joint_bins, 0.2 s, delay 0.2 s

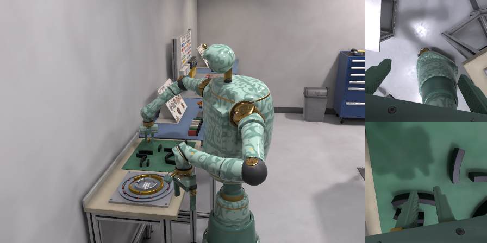R joints 71 84 -101 90 106 -66 124, 336 -546 918, 0 1 -100, -99 15 0, 25. L joints 56 69 -65 129 108 -109 108, 337 297 1024, 0 0 -100, 27 -96 0, 110. Torso joints 436. Base. Camera 634 1437 1804, -24 -91 -35, -96 26 -3

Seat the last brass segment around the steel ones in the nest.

121 121 132 83 158 124 102 59 128 128 128 128 128 128 128 255 128 128 128 128
